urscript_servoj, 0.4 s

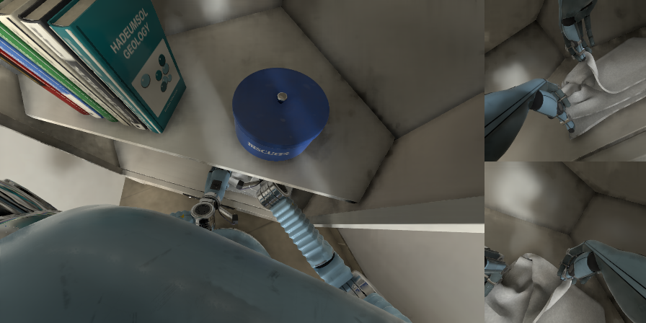R joints 32 21 -47 104 -24 -53 62, 523 49 322, -1 16 -99, 98 20 2, 0, tips 16 88 123, 25 93 126, 7 101 127, -11 93 122, -28 96 107. L joints 5 32 -43 112 -49 -59 86, 400 149 276, 0 0 -100, -98 -21 0, 42, tips 17 -60 127, 25 -119 127, 7 -119 127, -11 -120 122, -28 -122 106. Torso joints 41. Camera 266 21 953, 34 13 -93, 37 -93 0
servoj([0.5515, 0.3676, -0.8229, 1.8073, -0.4105, -0.9214, 1.0908]) # right
rq_move(255) # right
set_thumb([0.016, 0.088, 0.123]) # right
set_index([0.025, 0.093, 0.126]) # right
set_middle([0.007, 0.101, 0.127]) # right
set_ring([-0.011, 0.093, 0.122]) # right
set_little([-0.028, 0.096, 0.107]) # right
servoj([0.0815, 0.5536, -0.7444, 1.9544, -0.8481, -1.0268, 1.5029]) # left
rq_move(156) # left
set_thumb([0.017, -0.060, 0.127]) # left
set_index([0.025, -0.119, 0.127]) # left
set_middle([0.007, -0.119, 0.127]) # left
set_ring([-0.011, -0.120, 0.122]) # left
set_little([-0.028, -0.122, 0.106]) # left
set_torso([0.041])

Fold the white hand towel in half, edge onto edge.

servoj([0.5513, 0.3673, -0.8230, 1.8051, -0.4103, -0.9200, 1.0916]) # right
set_thumb([0.018, 0.103, 0.115]) # right
set_index([0.023, 0.083, 0.122]) # right
set_middle([0.006, 0.091, 0.124]) # right
set_little([-0.028, 0.095, 0.106]) # right
servoj([0.1397, 0.5483, -0.7439, 1.8958, -0.8161, -1.0165, 1.5137]) # left
rq_move(155) # left
set_thumb([0.016, -0.059, 0.127]) # left
set_little([-0.028, -0.123, 0.106]) # left
